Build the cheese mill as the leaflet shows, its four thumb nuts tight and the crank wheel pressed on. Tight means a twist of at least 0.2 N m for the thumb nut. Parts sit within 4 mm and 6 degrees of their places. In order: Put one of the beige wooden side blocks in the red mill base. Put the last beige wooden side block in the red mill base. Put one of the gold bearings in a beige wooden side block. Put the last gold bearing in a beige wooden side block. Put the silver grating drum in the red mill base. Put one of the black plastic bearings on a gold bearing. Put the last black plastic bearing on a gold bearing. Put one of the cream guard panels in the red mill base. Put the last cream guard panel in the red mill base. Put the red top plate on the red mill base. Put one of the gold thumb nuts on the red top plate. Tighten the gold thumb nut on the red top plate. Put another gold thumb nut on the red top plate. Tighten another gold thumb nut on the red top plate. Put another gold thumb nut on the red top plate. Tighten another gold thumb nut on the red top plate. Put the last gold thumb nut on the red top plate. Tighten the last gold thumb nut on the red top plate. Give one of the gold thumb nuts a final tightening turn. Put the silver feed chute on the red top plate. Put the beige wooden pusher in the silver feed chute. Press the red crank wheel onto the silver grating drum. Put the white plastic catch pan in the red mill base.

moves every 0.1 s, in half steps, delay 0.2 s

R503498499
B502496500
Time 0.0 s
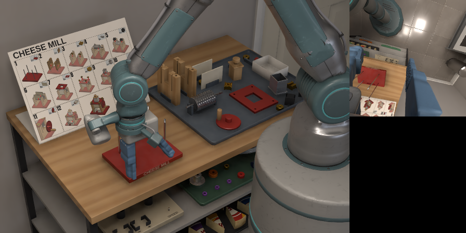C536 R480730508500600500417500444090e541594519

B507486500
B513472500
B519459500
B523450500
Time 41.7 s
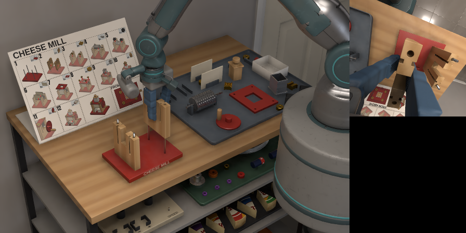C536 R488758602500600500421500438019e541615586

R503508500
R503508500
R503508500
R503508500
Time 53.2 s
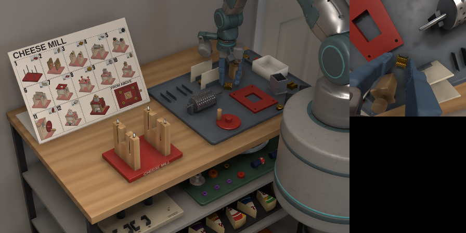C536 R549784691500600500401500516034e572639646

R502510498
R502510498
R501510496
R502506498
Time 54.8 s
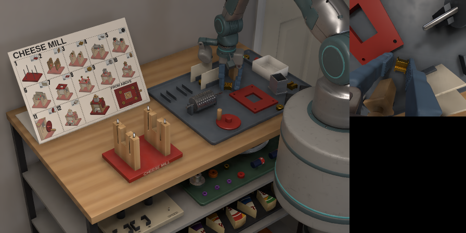C536 R549789691500600500401500516034e571643648

hold
hold
R502498498500500500494
R504496497500500500466
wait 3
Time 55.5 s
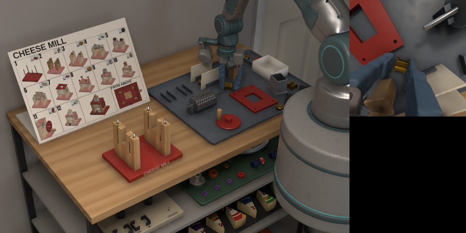C536 R549789691500600500401500516026e572642648

hold
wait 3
R502480498
R502462498
R501438496
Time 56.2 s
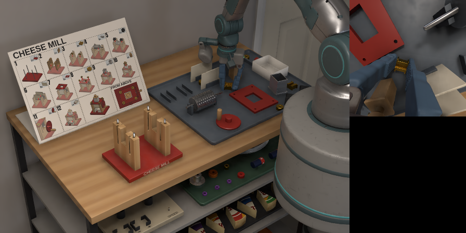C536 R549788691500600500401500516026e572642647

R501424494
R498418488
R493426481498496498500
R478444463498490498500
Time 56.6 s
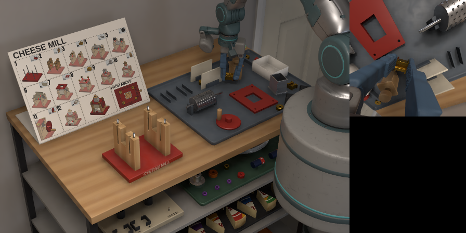C536 R549774690500600500401500516026e574630642

R460462448500484500500
R451470436500482500500
R449468435500480500500
R452466437498480500500
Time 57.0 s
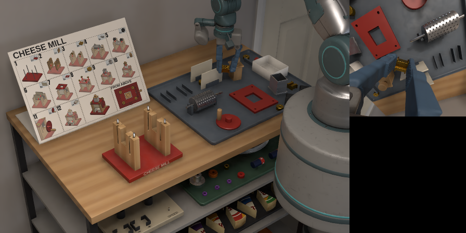C536 R542765681500600500400500506026e571622634

R452466437498480500500
R453468437500480500500
R455470438500480500500
R453470438498482500500
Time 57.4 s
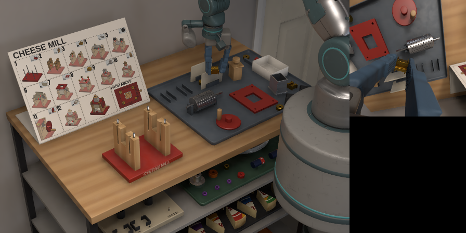C536 R532759668501600500400501492026e566616625

R453470438498482502500
R453470438500480502500
R453472438500480502500
R453478436500482500500
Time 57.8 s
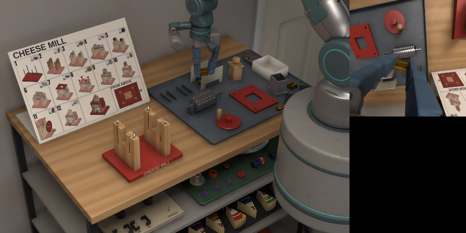C536 R522753655500600500402500478026e562611615

R455486434498484499500
R455490434498486499500
R455492432499486502500
R455494431499486502500
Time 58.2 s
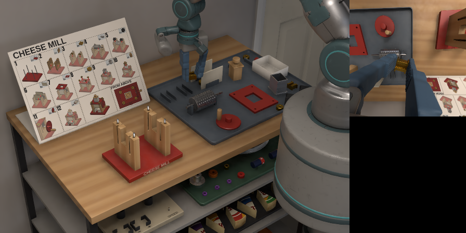C536 R512750642501600500406501466026e557609607

R457494429499486502500
R458494430498486499500
R458494433498486499500
R457496433499486502500
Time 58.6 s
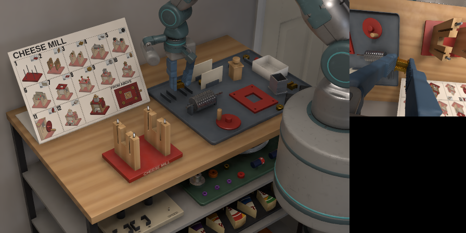C536 R502749627501600500410501457026e552609599

R458494433499484502500
R458492431499484502500
R457490431499486502500
R456492430499486502500
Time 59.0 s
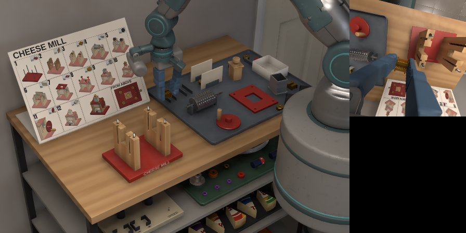C536 R492749613501600500415501447026e547610591

R456492433500486500500
R453496435500490500500
R451498439499494502500
R449502441
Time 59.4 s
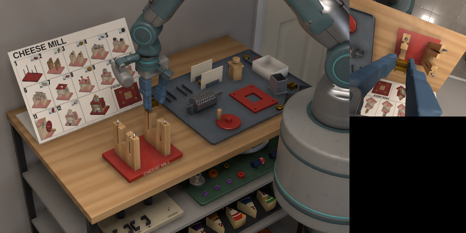C536 R482748599501600501420501440026e543612583

R448502442
R449510445
R451518452
R469530468
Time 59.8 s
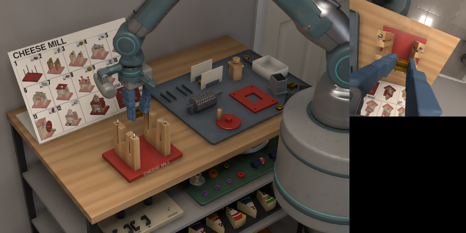C536 R471750587500600500421501439026e537617576

R490532487
R501520498
hold
R503496500500500500500
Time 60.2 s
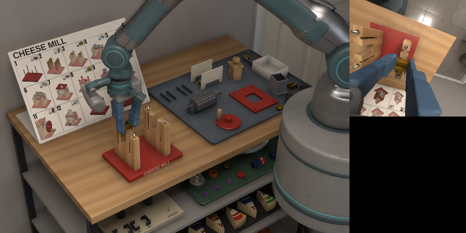C536 R467756583500600500421500439026e532622575

hold
hold
R503500500
R504502501
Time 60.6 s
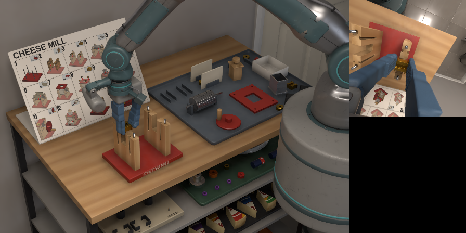C536 R466756583500600500421500439026e532622575

R504502501
hold
hold
hold
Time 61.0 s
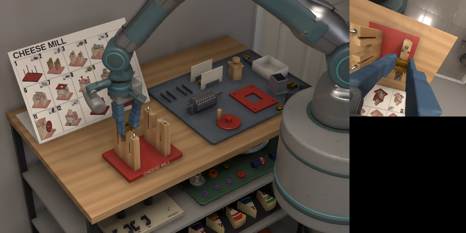C536 R467757583500600500421500439026e532623575

hold
hold
R504496501
hold
R506496499
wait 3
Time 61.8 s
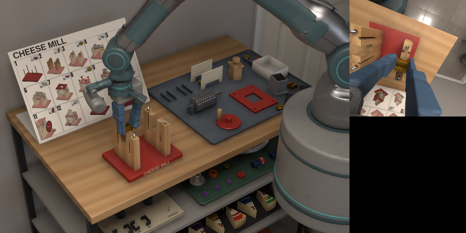C536 R467757583500600500421500439026e532623575

R500498500
hold
hold
hold
hold
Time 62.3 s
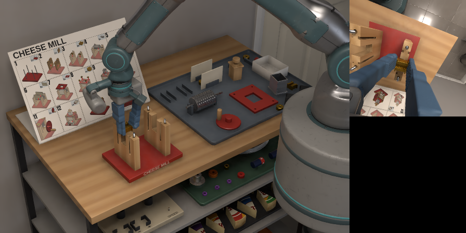C536 R467757583500600500421500439026e532623575

R504498498
R504502498
R503504500
R503504500
R503506500
R503508500
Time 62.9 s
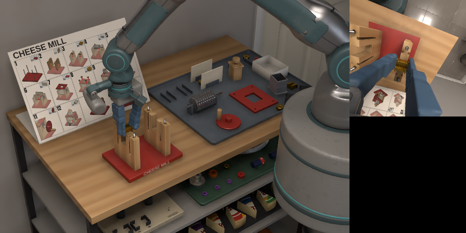C536 R467758583500600500421500439026e531624575

R503508500
R503506500
R504508501
R504508501
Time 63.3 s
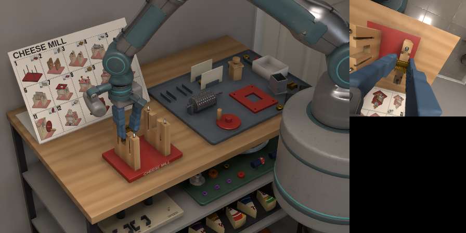C536 R467760583500600500421500439026e530625575

R503508500
R503508500
R503510500
R503508500
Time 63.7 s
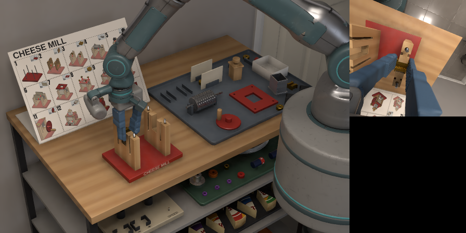C536 R467763583500600500421500439026e529627575

R503508500
R503506500
R503508500
R503508500
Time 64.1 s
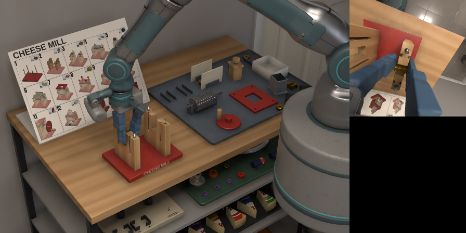C536 R467765584500600500421500439026e528628575

R503510500
R503508500
R503506500
R504504498
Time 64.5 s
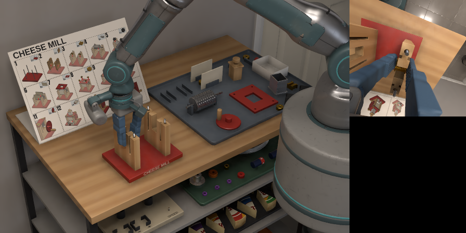C536 R467768584500600500421500439026e527630575

R504504498
R504504498
R503504500
R503506500
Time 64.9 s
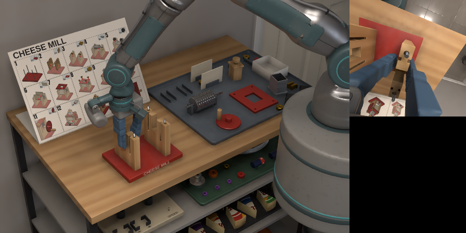C536 R467769583500600500421500439026e527631575

R503496500
hold
hold
hold
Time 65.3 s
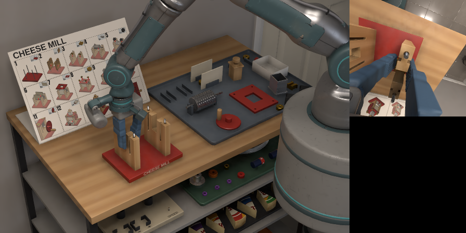C536 R467769583500600500421500439026e527631575

hold
hold
R503498500500500500514
R503498500500500500508
hold
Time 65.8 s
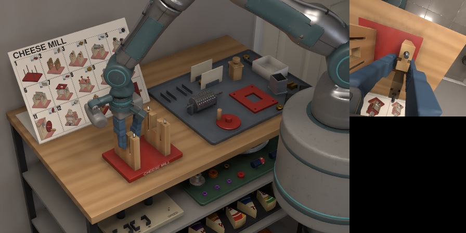C536 R467769583500600500421500439027e527631575

hold
hold
R501494498
R498490496
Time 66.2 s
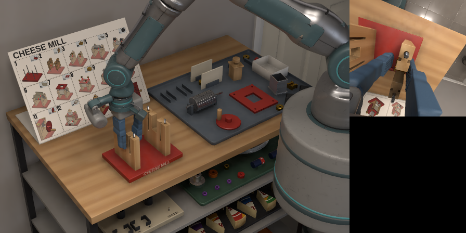C536 R467770583500600500421500439034e527631575

R498482496
R502474497
R504458498
R503444500
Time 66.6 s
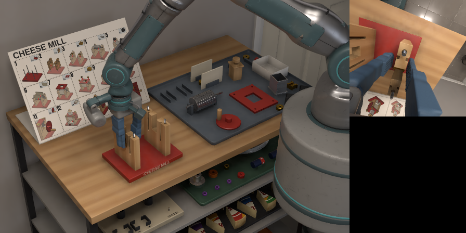C536 R466767583500600500421500439034e528629575

R503438500
R503438500
R503448500
R503460500
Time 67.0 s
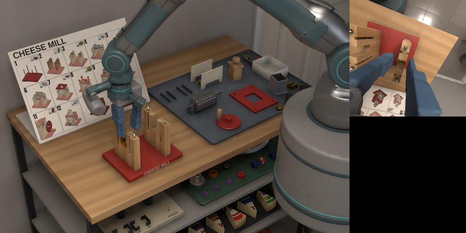C536 R466755583500600500421500439034e532622574

R503478500
hold
R504496498
hold
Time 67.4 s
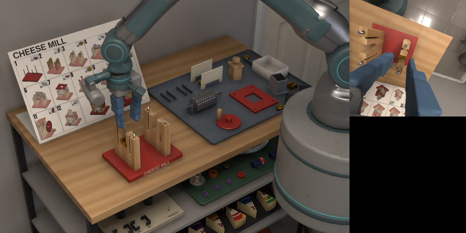C536 R466750583500600500421500439034e534619574

hold
hold
R517498513
R538498529
R562496548
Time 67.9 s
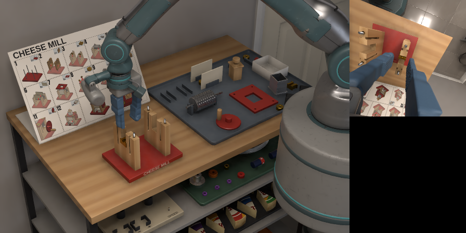C536 R467750583500600500421500439034e535619574

R576494559
R582490564
R584490565
R584490565
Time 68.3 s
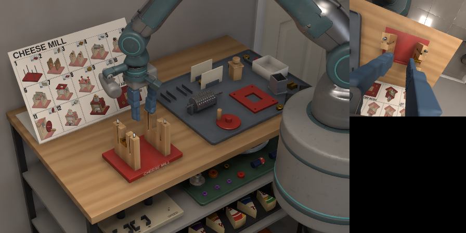C536 R481750595500600500421500439034e542612581

R585492563
R586496562
R587502557
R586506559
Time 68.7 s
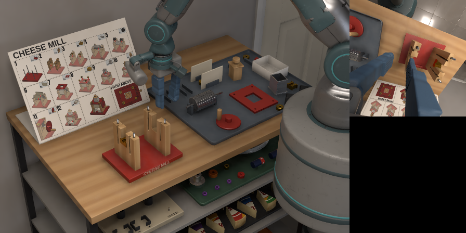C536 R498749608500600499421499439034e550606589

R586506562
R587506564501502498500
R585506563
R585508563
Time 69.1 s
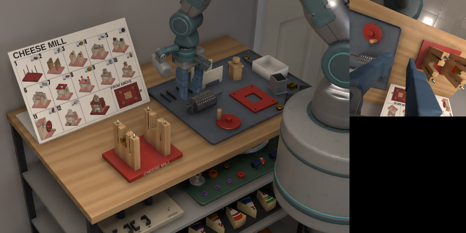C536 R516750621500600499421499439034e558604597

R584510561
R583510563
R583508563501502498500
R583508563
